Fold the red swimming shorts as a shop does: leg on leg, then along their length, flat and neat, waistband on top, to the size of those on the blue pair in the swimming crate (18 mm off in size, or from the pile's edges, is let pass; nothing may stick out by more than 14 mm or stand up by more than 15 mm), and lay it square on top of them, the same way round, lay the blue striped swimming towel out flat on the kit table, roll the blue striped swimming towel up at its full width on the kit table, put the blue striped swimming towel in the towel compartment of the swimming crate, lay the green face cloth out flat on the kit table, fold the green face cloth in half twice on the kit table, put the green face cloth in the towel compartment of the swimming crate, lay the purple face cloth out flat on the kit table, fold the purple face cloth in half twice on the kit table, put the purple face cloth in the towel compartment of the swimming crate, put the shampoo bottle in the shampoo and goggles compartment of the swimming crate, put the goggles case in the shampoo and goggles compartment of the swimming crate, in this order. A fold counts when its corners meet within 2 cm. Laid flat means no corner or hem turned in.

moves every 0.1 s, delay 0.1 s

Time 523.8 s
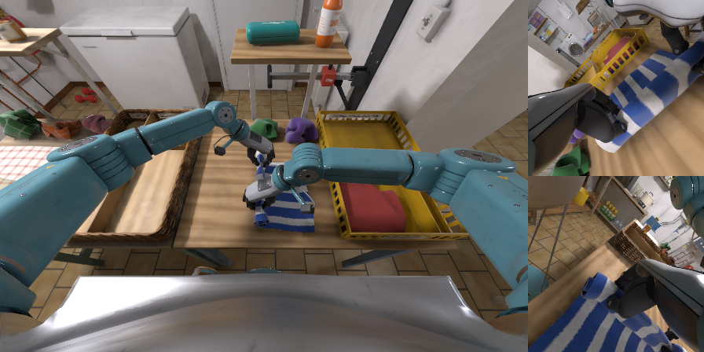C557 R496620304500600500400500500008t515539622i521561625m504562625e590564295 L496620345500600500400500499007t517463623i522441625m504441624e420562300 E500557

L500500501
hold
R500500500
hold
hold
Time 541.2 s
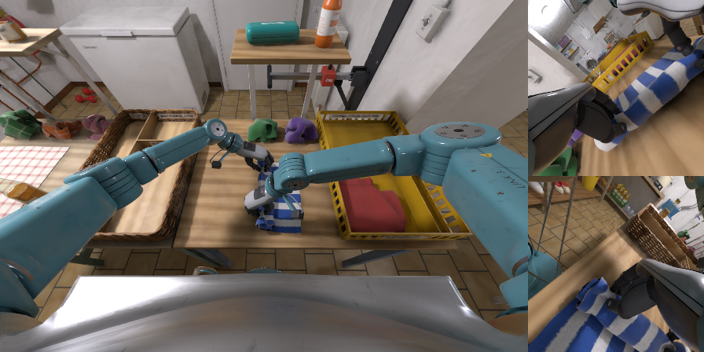C557 R497630304515599500401515500007t516538622i521559624m504560625e582556302 L496630346522598500402522499008t516463623i521440624m504439624e421572294 E500557

Rt501512496
Li500509497
Lt500487496
Rm501495498
L501500500i499510497
Lm500505498
Lt500487495
Lt500486495
Li500510497
hold
R500497500500500503500 L501497500500500504500m500505498
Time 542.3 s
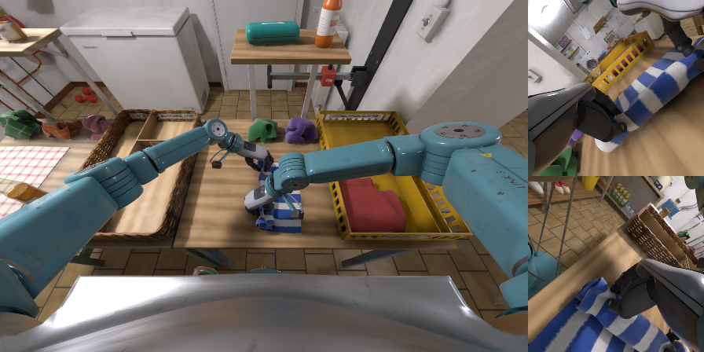C557 R497630304515599500401515500006t515538622i521559624m505560625e582556302 L497630346522598500402522499008t516463623i521440625m504440625e421572294 E500557

R501491500500500508500 L502491500500501510500
R501488500500500512500 L502487500500501515500
R500488500500500513500 L501487500500500517500i499510497
R496490501500500513500 L498490500500499517500
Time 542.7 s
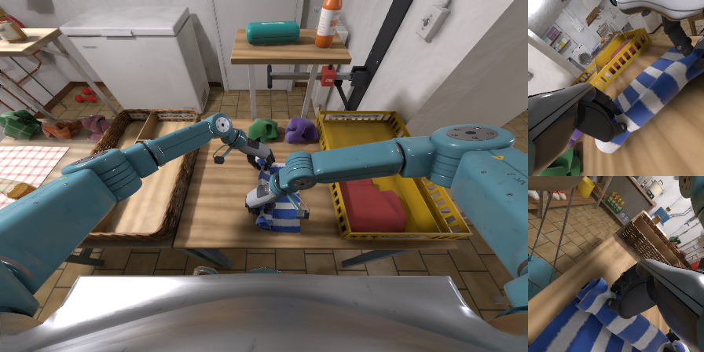C557 R497627304505600500400505500006t515538622i521559624m505560624e587556300 L497627346509600500400509500007t516463623i521441625m504441624e422567298 E500557

R492492501500500513500 L493492500500500516500t501485495
R489495500500500514500 L489494500500500515500
R487496500500500515500 L487496500500500514500i499510496m500505498e505483509
R486499499500500514500m500494498e501507497 L487498500500500513500i499511496
